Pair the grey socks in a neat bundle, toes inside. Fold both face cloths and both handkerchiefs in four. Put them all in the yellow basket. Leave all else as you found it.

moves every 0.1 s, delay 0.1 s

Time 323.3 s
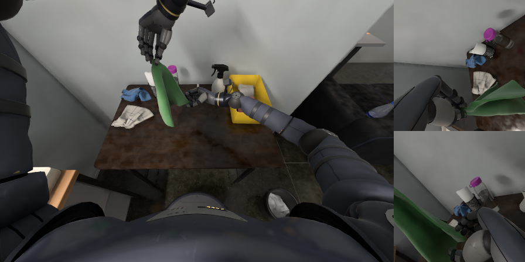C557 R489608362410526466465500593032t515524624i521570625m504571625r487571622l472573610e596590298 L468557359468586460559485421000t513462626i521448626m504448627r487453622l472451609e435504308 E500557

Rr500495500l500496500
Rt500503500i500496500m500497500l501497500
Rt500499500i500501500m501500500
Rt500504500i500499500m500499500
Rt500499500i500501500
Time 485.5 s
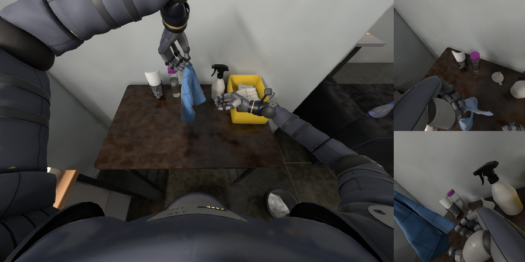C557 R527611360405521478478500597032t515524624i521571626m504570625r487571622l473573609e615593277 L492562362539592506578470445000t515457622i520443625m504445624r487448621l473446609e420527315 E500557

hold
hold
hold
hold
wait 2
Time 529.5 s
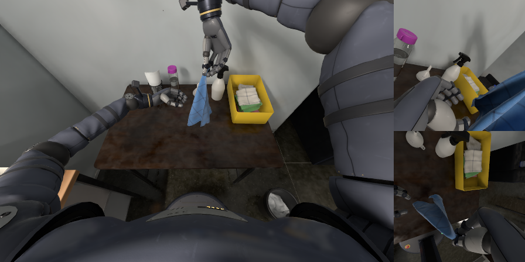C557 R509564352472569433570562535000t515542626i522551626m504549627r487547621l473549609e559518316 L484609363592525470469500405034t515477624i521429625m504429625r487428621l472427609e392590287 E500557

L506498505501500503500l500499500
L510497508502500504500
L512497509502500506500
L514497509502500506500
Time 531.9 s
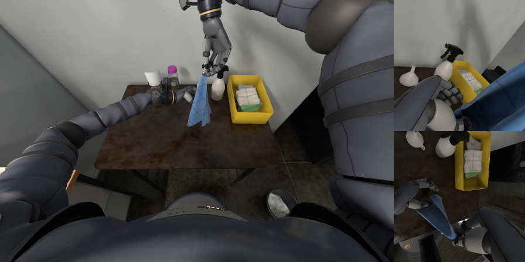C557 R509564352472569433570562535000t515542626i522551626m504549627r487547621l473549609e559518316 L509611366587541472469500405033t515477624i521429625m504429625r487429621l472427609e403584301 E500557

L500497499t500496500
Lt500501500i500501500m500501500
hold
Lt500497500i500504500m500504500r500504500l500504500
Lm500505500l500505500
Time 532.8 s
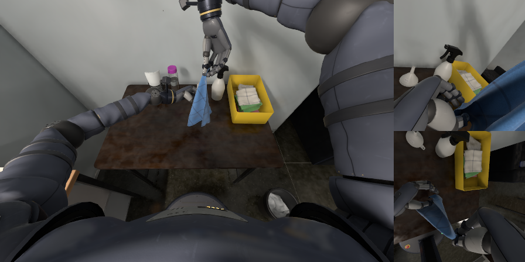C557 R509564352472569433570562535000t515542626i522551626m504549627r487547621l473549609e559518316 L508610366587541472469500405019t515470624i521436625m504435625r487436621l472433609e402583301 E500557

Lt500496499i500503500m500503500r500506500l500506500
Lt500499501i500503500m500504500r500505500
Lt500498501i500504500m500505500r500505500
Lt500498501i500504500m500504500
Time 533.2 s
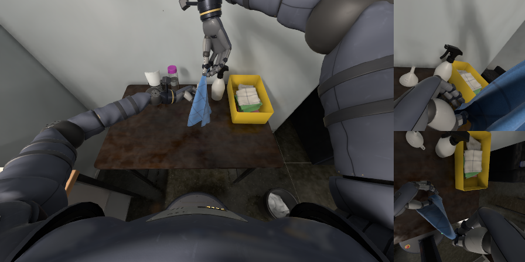C557 R509564352472569433570562535000t515542626i522551626m504549627r487547621l473549609e559518316 L508610366587541472469500405012t515466624i521440625m504439625r487441621l472439609e402583301 E500557

Lt500499500i500501500m500501500
Lt500493498i500503499m500502499r500505500l500505500
Lt500497499i500501500m500501500
Lt500494498i500503499m500502499
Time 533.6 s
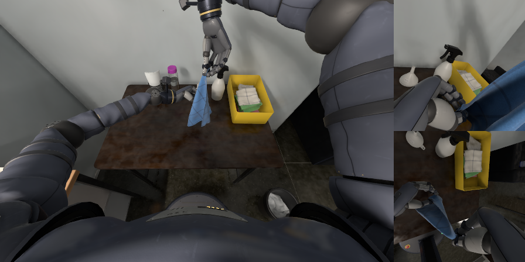C557 R509564352472569433570562535000t515542626i522551626m504549627r487547621l473549609e559518316 L508610366587541472469500405007t515464624i521442625m504442625r487443622l472440610e402583301 E500557

Lt500499501i500503501m500504501r500505500l501506500
Lr500505500l501506500
Lt499500502i500503501m500504501r500505500l500506500
Lt500497501i500506500m500506500r500504500
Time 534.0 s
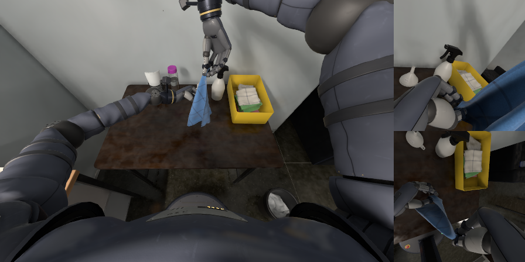C557 R509564352472569433570562535000t515542626i522551626m504549627r487547621l473549609e559518316 L508610366587541472469500405000t515461624i521446626m504446626r487450622l472449610e402583301 E500557

Lt500495500i500506499m500506499
Lt500493499i500507498m500506499
Lt500494498i500504498m500502499
Lt501489497i499507498m501502499
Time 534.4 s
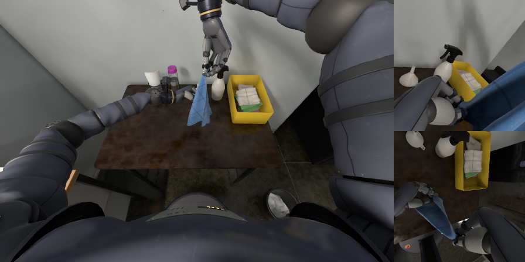C557 R509564352472569433570562535000t515542626i522551626m504549627r487547621l473549609e559518316 L508610366587541472469500405000t515460626i521448626m504451626r487453622l472451610e402583301 E500557

Lt501484494i499510497m501503498
Lt501483494i499511496m501504498
hold
hold
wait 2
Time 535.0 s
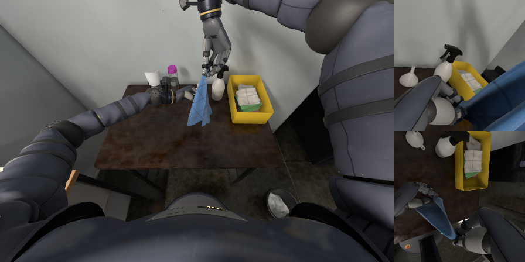C557 R509564352472569433570562535000t515542626i522551626m504549627r487547621l473549609e559518316 L508610366587541472469500405000t515460625i522448626m504451625r487453622l472451610e402583301 E500557

hold
R501501500502498499500 L497498498500501502500
R502502499503496499500 L493496496501502504500
R504503498505493499500 L488494494502503505500
R505503497507491498500 L486493493503503506500
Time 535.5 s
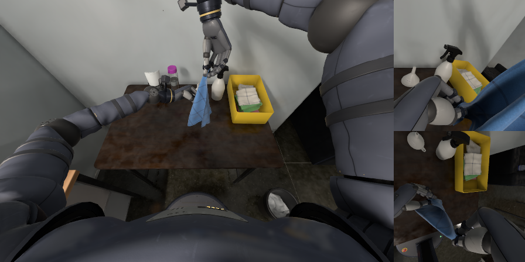C557 R510565352477572435569559542000t515542626i522551626m504549627r487547621l473549609e561517315 L505609364584545470467500406000t515460625i522448626m504451625r487453622l472451610e399579300 E500557

R506504497508490498500 L485491492503503508500
R506505497508490498500 L484490492503504508500
R506506497508489499500 L484491492503504508500
R506506497508489499500e514492494 L485492491503503508500
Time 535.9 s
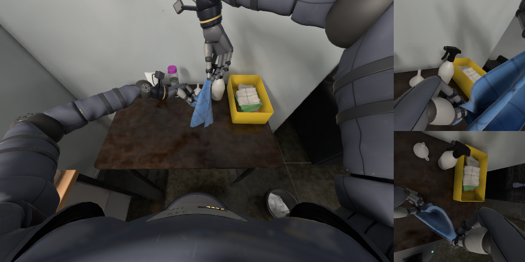C557 R513568351489580441562551559000t515542626i522551626m504549627r487547621l473549609e566514314 L498606360576557469462500408000t515460625i522448626m504451625r487453622l472451610e393571299 E500557

R506505496509490499500e514491494 L487491492503503508500
R506505495509490500500e515493494 L488491492503503509500
R506506496508489500500 L489491492504502508500e490478497
R506506496508489500500 L489491492504501508500
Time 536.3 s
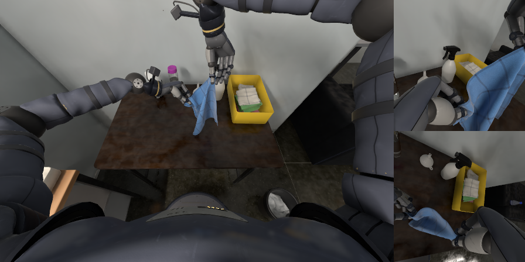C557 R516571350499587451551542575000t515542626i522551626m504549626r487547621l473549609e572511311 L492602357567567470459500409000t515460625i522448626m504451625r487453622l472451610e389562298 E500557

R506506495509490501500 L489491492503501508500
R505506495509490502500 L491492492503502507500
R506506495509490502500 L492491492504502507500
R506507495509489501500 L492491492504501508500
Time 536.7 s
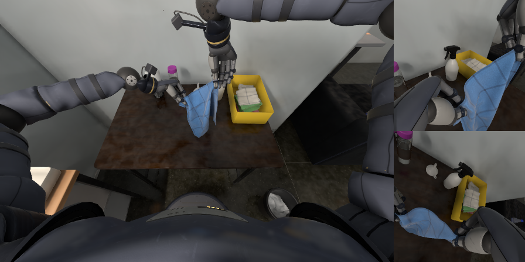C557 R519573348503593462539533586000t515542626i522551626m504549626r487547621l473549609e578510309 L488599354560575472457500410000t515460625i522448626m504451625r487453622l472451610e386557296 E500557

R506507494508489502500 L492492492503501508500
R505507494508490502500 L492492493503501508500
R505507495509490502500 L493492493504501508500
R505507495508489503500 L494492492504501508500
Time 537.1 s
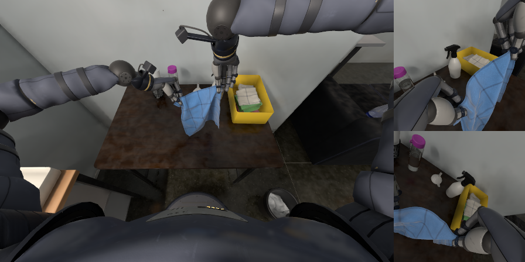C557 R521577346506597478522520595000t515542626i522550626m504549626r487547621l473549609e588511306 L483596350548584476456500410000t515460625i522448626m504451625r487453622l472451610e383550294 E500557

R505506494508489503500 L494492492504500508500
R505506494508490503500e518502491 L494492492504500508500
R505506494508490504500 L495492492504499509500
R505507494508490504500 L495492492505497509500
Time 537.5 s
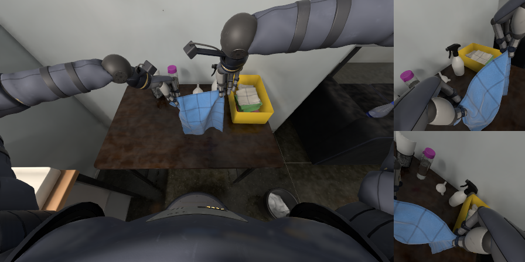C557 R523580344504600491505509599000t514542626i522550626m504549626r487547621l473549609e597512302 L480592347537591482457500410000t515460625i522448626m504451625r487453622l472451610e382545293 E500557

R505507494508491504500 L495492491507495509500
R505507495508491505500 L495492490508494508500
R505506495508490505500 L496492490509494508500
R505506494508490505500 L497493491509493509500e501489501
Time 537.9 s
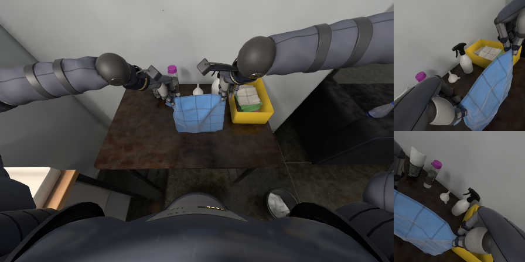C557 R525583342498600504490496599000t514542626i522550626m504549626r487547621l473549609e606517298 L478589344526596497464506407000t515460625i522448626m504451625r487453622l472451610e381541291 E500557

R504507494508491506500 L498493492509492508500
R504506495507492506500 L498494492509493507500
R503504496505493504500 L498495493507494506500
R502503497504495503500 L498496495505495505500
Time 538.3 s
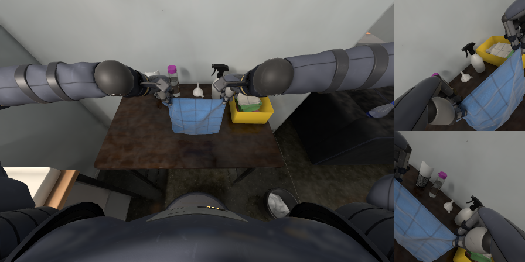C557 R526585340489599513478485596000t514542626i522550625m504549626r487547621l473549609e615523293 L476586341515598512474515405000t515460625i522448626m504451625r487453622l472451610e383538293 E500557

R501502499
hold
hold
hold
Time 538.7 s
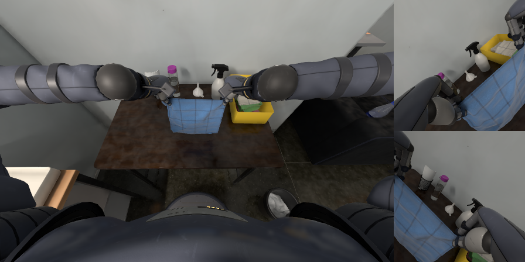C557 R527586340487598515477483596000t514542626i522550626m504549626r487547621l473549609e616525292 L476586340513598514475517405000t515460625i522448626m504451625r487453622l472451610e384538294 E500557

hold
hold
hold
hold
hold
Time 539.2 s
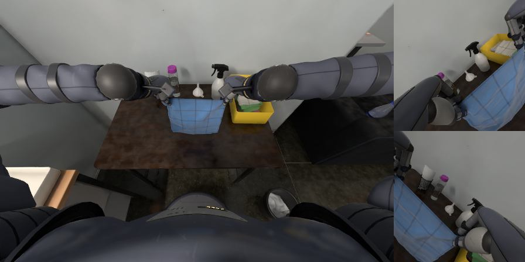C557 R527586340487598515477483596000t514542626i522550626m504549626r487547621l473549609e616525292 L476586340513598514475517405000t515460625i522448626m504451625r487453622l472451610e384538294 E500557

hold
R500505500 L500505500
R500510500e498502503 L500510500501500500500
R500514502 L500515501
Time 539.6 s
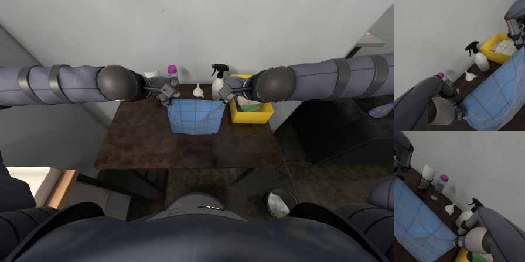C557 R527588340487598514477483596000t514542626i522550626m504549626r487547621l473549609e616526292 L476588341513598514475517405000t515460625i522448626m504451625r487453622l472451610e384539294 E500557

R500516504 L500516503
R500516508 L500516508
R500513513 L500513514
R501511519 L500511519
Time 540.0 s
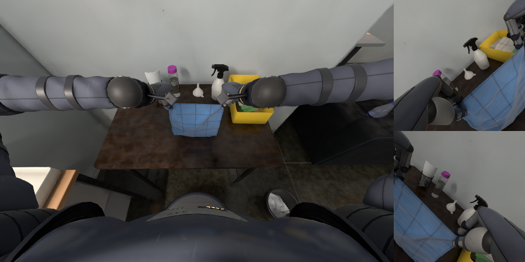C557 R527594343487598514477483596000t514542626i522550625m504549626r487547621l473549609e615529294 L476594343513598515475517405000t515460625i522448626m504451625r487453622l472451610e384542295 E500557

R501511522 L500511522
R500511521e492502508 L500511522e507503505
R500512520e492502508 L500511520e506502505
R500512519e494507507 L499512518e504505506
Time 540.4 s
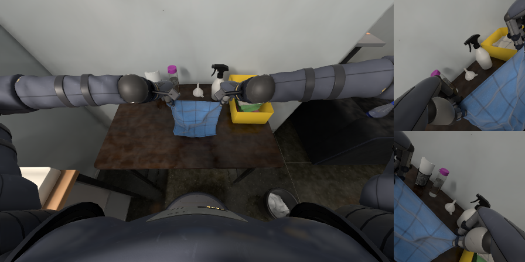C557 R527600353487598514477483596000t514542626i522550625m504549626r487547621l473549609e612531298 L476600353513598514475517405000t515460625i522448626m504451625r487453622l472451610e387545298 E500557

R500513518 L499513518501499500500e504508505
R500513518501500500500 L500513518e506507506
R501513518 L500514518501500499500e506506506
R501514517501500500500 L500514518
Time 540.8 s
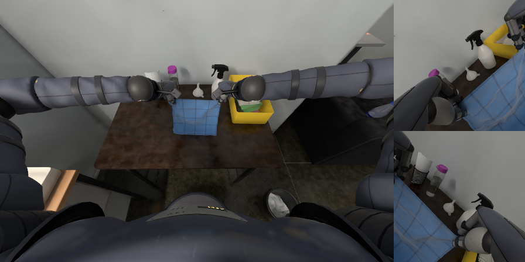C557 R527606361487598515476483596000t514542626i522550625m504549626r487547621l473549609e609535302 L476606362513598515476518405000t515460625i522448626m504451625r487453622l472451610e390548301 E500557

R500513517 L500513517501500500500
R500514517501500500500 L500514517
R501514518 L500514517501500500500
R500514517501500501500 L500514517
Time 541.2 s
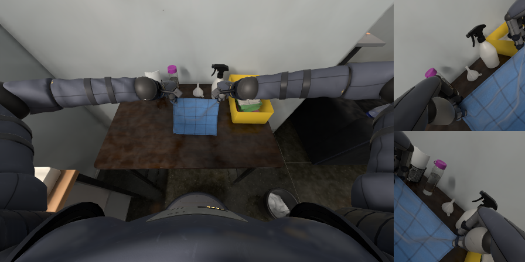C557 R527612368488598516476482595000t514542626i522550625m504549626r487547621l473549609e607538304 L476612369513598516476519405000t515460625i522448626m504451625r487453622l472451610e392550303 E500557

R500514516 L499514517
R501515517501500500500e491508507 L500514517501500499500
R500515517e489507508 L500515516
R500514516501500500500 L499515516
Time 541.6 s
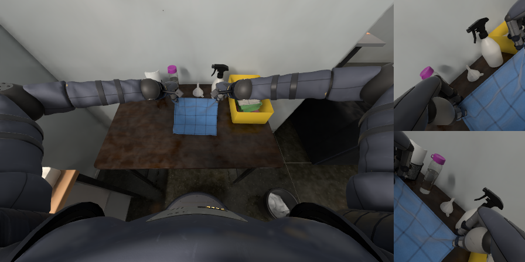C557 R527618376487598517476481595000t514542626i522550625m504549626r487547621l473549609e603543307 L476618376514598517476520405000t515460625i522448626m504451625r487453622l472451610e395554305 E500557

R500515516 L500515516501499500500
R501514516 L500514516
R500513514501500501500 L500513514501500500500
R500510510 L499510511
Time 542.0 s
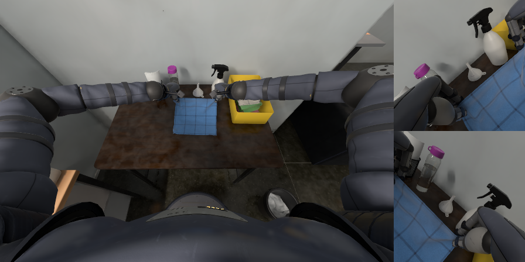C557 R527625383487598517476480595000t514542626i522550625m504549626r487547621l473549609e599547310 L476625383514598518476520405000t515460625i522448626m504451625r487453622l472451610e400558307 E500557

R500507507 L500507507
R500503504 L500503504
L500500501
hold
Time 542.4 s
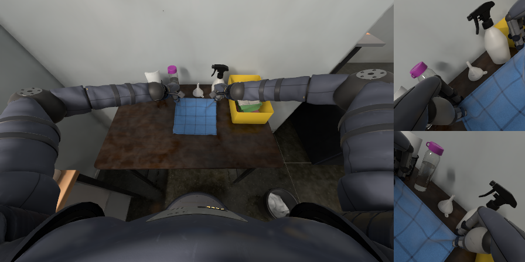C557 R527628386486597518476480595000t514542626i522550625m504549626r487547621l473549609e597550311 L476628386514597518476521405000t515460625i522448626m504451625r487453622l472451610e402560309 E500557

hold
R500500495501500500500 L500499495501500500500
R500499489503500500500 L499499490502500499500e492501495
R500498484504501501500e512506493 L499498484504499499500e489504492
R500498480505501501500 L499498480505499499500
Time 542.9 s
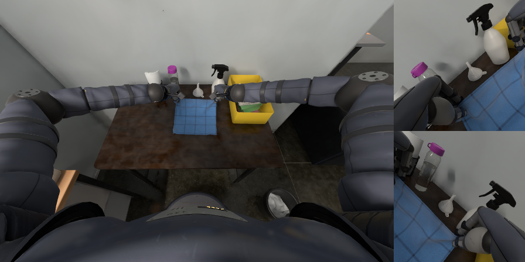C557 R527628384486597520476478595000t514541626i522550625m504549626r487547621l473549609e599551310 L476627384514597520476522406000t515460625i522448626m504451625r487453622l472451610e400560307 E500557

R499499478506500501500 L498499478505500498500
R499500477506500502500 L498500477506500498500
R499501477506501502500 L498501478506499498500
R499502476507501502500e512514489 L499503478506499498500
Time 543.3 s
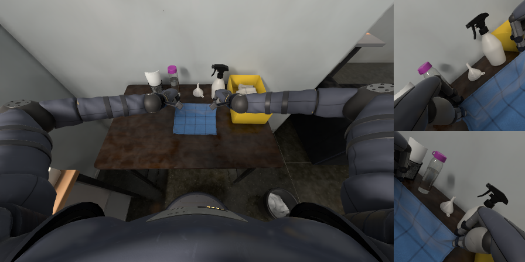C557 R526627373484594529478468592000t514541626i522550625m504549626r487547621l473549609e607558304 L475627374516594529478532408000t515460625i522448626m504451625r487453622l472451610e393567300 E500557

R499505477507501502500 L499506478507499498500
R499509477507500502500 L498509477508500498500e491516485
R499512478508500502500 L498512478508500498500
R500514479508501502500 L499514480508499498500
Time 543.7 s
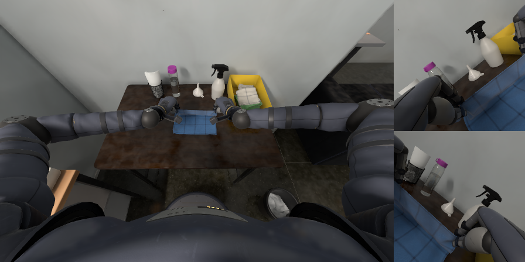C557 R526629364482590540480457588000t514541626i522550625m504549626r487547621l473549609e610566299 L475629364519590540480543412000t515460625i522448626m504451625r487453622l472451610e389574293 E500557

R499515480507501502500 L499515482507499498500
R499516482507500502500 L499515483507500498500
R500517483507500502500e500518492 L499516484507500498500
R500518483506501502500 L499518484506499498500
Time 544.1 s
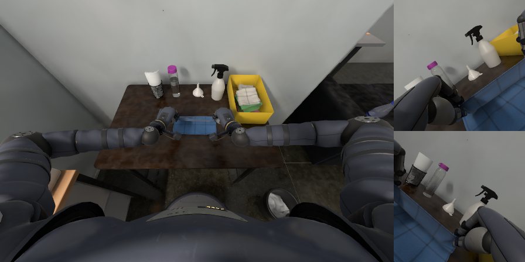C557 R525636355480584550483447583000t514541626i522550625m504549626r487547621l473549609e611576295 L474636357521584550482553417000t515460625i522448626m504451625r487453622l472451610e387583287 E500557

R499518485505500502500 L499518486505499498500e502515490
R500517488505500501500 L500517489505500499500e503512493
R500514491504500501500 L500515492504500499500
R500511493503500501500 L500511494503500499500
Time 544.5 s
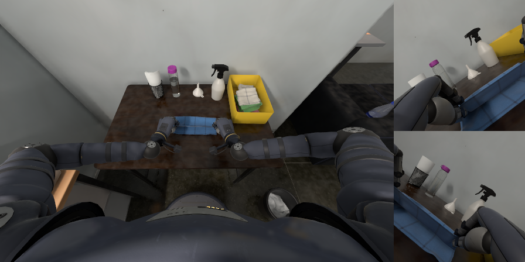C557 R525643350478580557484440578000t514541626i522550625m504548626r487547621l473549609e610583292 L474643351522579556484560422000t515460625i522448626m504451625r487453622l472451610e388589283 E500557

R500506496 L500506497
hold
hold
hold
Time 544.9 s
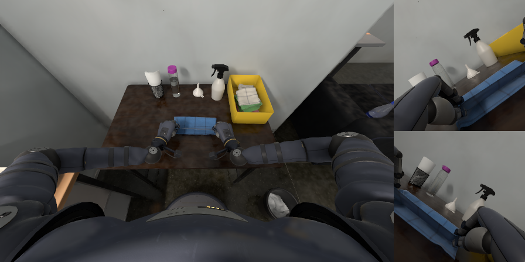C557 R525645348478578558485439577000t514541626i522550625m504548626r487547621l473549609e610584291 L474645350523578558485562423000t515460625i522448626m504451625r487453622l472451610e389590282 E500557

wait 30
Rt502518494m500495497l500501500 Lt501484494i499510496
Rt502511496i499496498m500500498r500504501l499504500 Lt501490496i499505498m500499499r500496500l500496500
Rt501500498i499507501m500507499r500508500l499510501 Lt500500498i499497499m499493500r500489501l500493500
Rt501494499i499508500m500511500r500510500l499511501 Lt500506499i499491500m500490500r501491500l501491500
Rt502494498i499509499m500510500r501508500l500507500 Lt500507499i499493499m500490500r501492500l500491500
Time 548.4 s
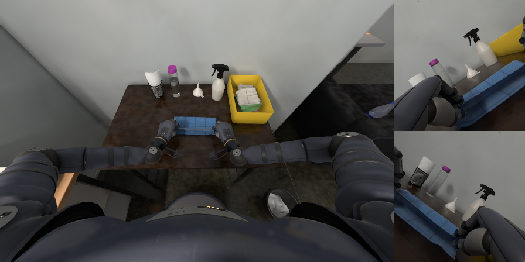C557 R525645348478578558485439577000t514539625i521553626m504554625r487554621l472557610e610584291 L474645350523578558485562423000t515460624i521445626m504446625r487445622l472445610e389590282 E500557

Rt502494499i500510499m500506500r500506500l501505499 Lt500506500m500494500r500495499
Ri500505500m500501500 Lm500498500l500496500
Rt500499500r500502500 Li500501500
Rt500495500i500504500m500504500r500506500l500505500 Lt500505500i500496500m500496500r500495500l500494500
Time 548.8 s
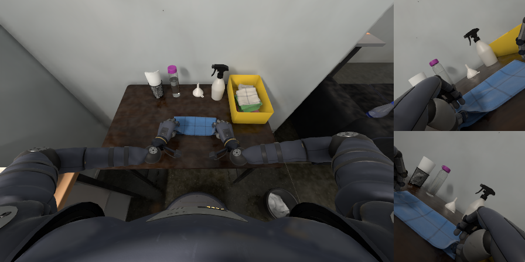C557 R525645348478578558485438577011t515534624i521560625m504560625r487559621l472562609e610584291 L474645350523578558485562423011t515466624i521440625m504440625r487440621l472438610e389590282 E500557

R500499499l500505500 L500498499
R500498498t500494500i500505500m500506500r500506500l500506500 L500497497t500506500i500494500m500494500r500494500l500494500
R500497496 L500497495
R500497493 L500498493
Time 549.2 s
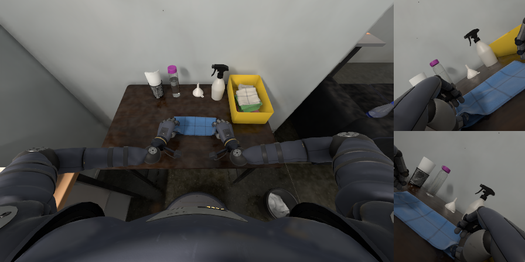C557 R525645347478578558485438577022t515528624i521565625m504565625r487566621l472568609e610584291 L474645349523578558485562423022t515472624i521435625m504434625r487434621l472432610e388590282 E500557

R500497491 L500498492
R500496490 L500496490
R500495487 L500494487
R501492486e504497498 L499492486
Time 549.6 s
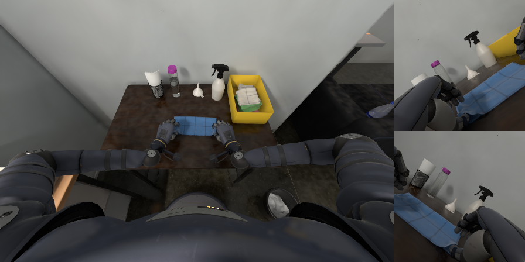C557 R525643344478578558485438577024t515527624i521566625m504566625r487567621l472569609e611584289 L474643346523578558485562423024t515473624i521434625m504434625r487433621l472431610e387590280 E500557

R502486486 L497487486e493493497
R502484488 L497485488
R502491493 L498490494
hold
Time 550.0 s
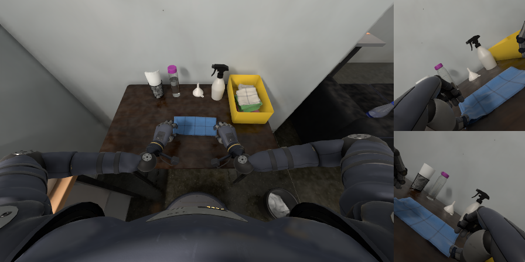C557 R526637338478578558485438577024t515527624i521566625m504566625r487567621l472569609e614582288 L473637340523578558485562423024t515473624i521434625m504434625r487433621l472431610e384587279 E500557

hold
hold
hold
R499497502496500498500 L500498499
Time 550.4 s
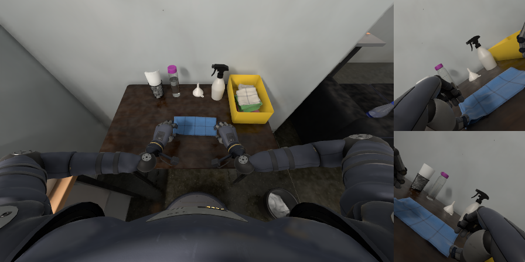C557 R526638338478578558485439577024t515527624i521566625m504566625r487567621l472569609e614582288 L473637340523578558485562423024t515473624i521434625m504434625r487433621l472431610e384587278 E500557

R498493504492500497500 L499496499499499501500
R497490506489500495500 L498495500499499502500
R497488507486500494500 L497494500499499502500
R496487507484499494500e496473517 L496492499499499502500
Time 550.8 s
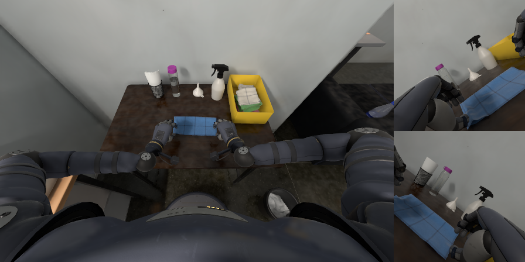C557 R525634340483588544481453586024t515527624i521566625m504566625r487567621l472569609e614575292 L472635340521579557484560422024t515473624i521434625m504434625r487433621l472431610e383586278 E500557

R496487508483499493500t500498501i500503500m500503500r500503500l500502500 L495492499498499502500
R495488508483498493500 L495492499498499503500
R495489508484498494500t500498500r500502500l500502500 L495492499499499503500
R495490508485498494500 L494492499499499502500
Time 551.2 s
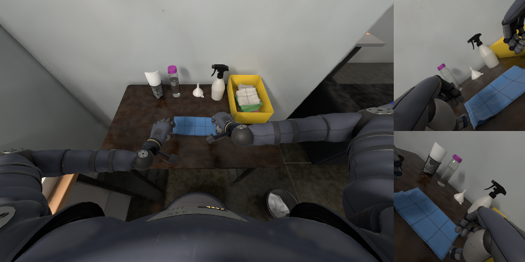C557 R524630343492598521475478594028t515525625i521569625m504569625r487569621l472571609e611564299 L470632339516581556483558420024t515473624i521434625m504434625r487433621l472431610e381583278 E500557

R495491507486498495500 L494493499498499502500
R494492507488497496500 L494493499498499502500
R494494507489497496500t500498500i500502500m500502500r500502500l500502500 L493493499498499502500
R494496507490497496500e486482512 L492493500
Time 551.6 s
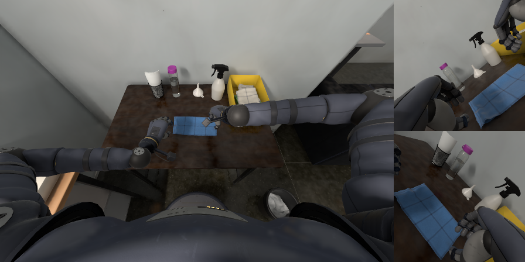C557 R521626345498600501471498596030t515525624i521569625m504569625r487570621l472571609e606555305 L467629339513584553483555418024t515473624i521434625m504434625r487433621l472431610e379580278 E500557

R494496507492497496500l500502500 L493493500499499501500t500502500i500498500m500498500r500498500l500498500
R494497507494497497500 L493494499498499502500
R494499507496496498500 L492494499498499502500
R493501507497493498500 L491493500498499501500
